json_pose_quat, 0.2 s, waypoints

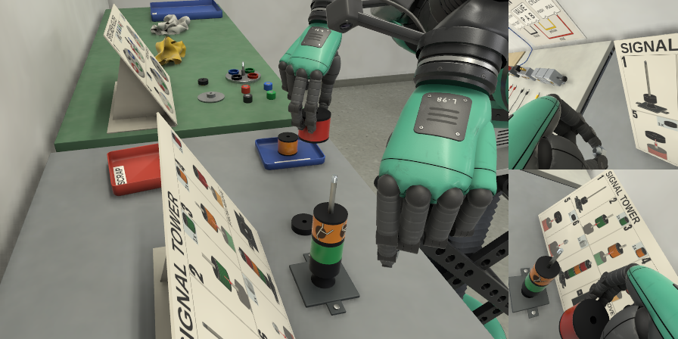R 430 177 241, 0 0 -100, 66 75 0, 43, tips 15 17 125, 24 75 126, 6 75 125, -10 42 56, -22 42 51. L 457 512 272, 1 0 -100, -56 -83 -1, 2, tips 15 -35 124, 16 -58 125, 6 -45 63, -10 -43 56, -22 -42 51. Base. Camera 614 761 518, -13 -84 -53, -99 15 -1
{"right": {"position": [0.430, 0.177, 0.241], "rotation": [0.000, 0.351, 0.937, 0.001], "gripper": 0.043, "thumb": [0.015, 0.017, 0.125], "index": [0.024, 0.075, 0.126], "middle": [0.006, 0.075, 0.125], "ring": [-0.010, 0.042, 0.056], "little": [-0.022, 0.042, 0.051]}, "left": {"position": [0.457, 0.512, 0.272], "rotation": [0.002, -0.955, 0.295, -0.003], "gripper": 0.002, "thumb": [0.015, -0.035, 0.124], "index": [0.016, -0.058, 0.125], "middle": [0.006, -0.045, 0.063], "ring": [-0.010, -0.043, 0.056], "little": [-0.022, -0.042, 0.051]}, "base": [0.000, 0.000, 0.000]}

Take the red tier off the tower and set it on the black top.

{"right": {"position": [0.429, 0.162, 0.192], "rotation": [0.000, 0.359, 0.933, -0.003], "gripper": 0.028, "thumb": [0.016, 0.031, 0.122], "index": [0.023, 0.067, 0.124], "middle": [0.006, 0.068, 0.124], "ring": [-0.010, 0.042, 0.057]}, "left": {"gripper": 0.000, "thumb": [0.016, -0.046, 0.120], "index": [0.017, -0.048, 0.122], "ring": [-0.011, -0.042, 0.056], "little": [-0.021, -0.041, 0.051]}}
